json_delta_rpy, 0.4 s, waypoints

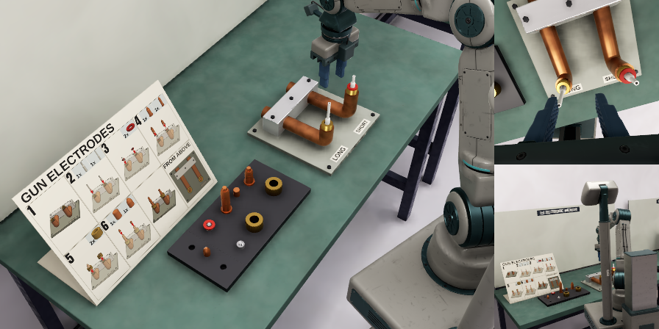R 540 -39 1037, -1 0 -100, 10 -99 0, 44. Camera -264 745 1979, 55 -37 -75, -58 -82 -3

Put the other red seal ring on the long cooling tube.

{"arm": {"position": {"x": -22.5, "y": 142.8, "z": -9.9}, "rotation": {"roll": 0.1, "pitch": 0.1, "yaw": 0.0}}}
